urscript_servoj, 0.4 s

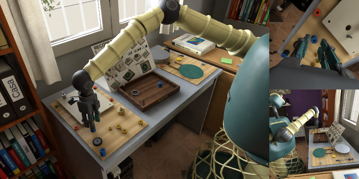R joints 116 -9 51 70 -46 -64 59, 778 264 73, -1 0 -100, 1 -100 0, 36. Torso joints 480. Base. Camera 383 780 734, 26 -75 -61, -95 -33 -1
servoj([2.0270, -0.1644, 0.8980, 1.2301, -0.8106, -1.1234, 1.0377])
rq_move(173)
set_torso([0.480])
set_base([0.000, 0.000, 0.0000])

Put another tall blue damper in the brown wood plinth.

servoj([2.0191, -0.1649, 0.8957, 1.2302, -0.8231, -1.1106, 1.0427])
set_base([0.000, 0.000, 0.0004])
